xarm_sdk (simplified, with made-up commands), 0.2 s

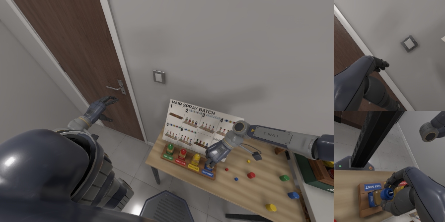R 383 -119 108, 0 0 -100, -80 60 0, 27, tips 15 25 125, 24 67 126, 7 68 126, -10 40 66, -21 39 60. L 365 452 293, 71 1 -71, -71 -1 -71, 96, tips 15 12 123, 21 -106 124, 4 -106 125, -13 -107 122, -28 -104 102. Base. Camera 106 31 732, 62 26 -74, 39 -92 0
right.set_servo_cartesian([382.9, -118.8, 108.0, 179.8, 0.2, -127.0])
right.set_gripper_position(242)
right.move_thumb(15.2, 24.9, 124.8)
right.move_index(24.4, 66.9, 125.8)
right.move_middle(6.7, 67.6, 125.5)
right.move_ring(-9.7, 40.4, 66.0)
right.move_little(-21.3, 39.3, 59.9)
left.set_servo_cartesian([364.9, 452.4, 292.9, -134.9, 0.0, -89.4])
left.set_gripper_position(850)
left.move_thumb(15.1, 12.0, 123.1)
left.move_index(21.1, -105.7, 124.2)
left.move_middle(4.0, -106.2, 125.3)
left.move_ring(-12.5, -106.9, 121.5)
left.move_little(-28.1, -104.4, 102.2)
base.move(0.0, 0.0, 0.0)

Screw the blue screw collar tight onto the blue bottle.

right.set_servo_cartesian([383.9, -118.3, 107.5, 179.9, 0.4, -129.7])
right.set_gripper_position(97)
right.move_thumb(15.1, 29.8, 122.8)
right.move_index(23.4, 65.5, 124.3)
right.move_middle(6.3, 66.6, 124.1)
right.move_ring(-9.7, 40.5, 66.1)
right.move_little(-21.1, 39.3, 59.9)
left.set_servo_cartesian([365.0, 452.6, 292.9, -134.9, 0.1, -89.4])
base.move(-0.1, -0.1, 0.0)
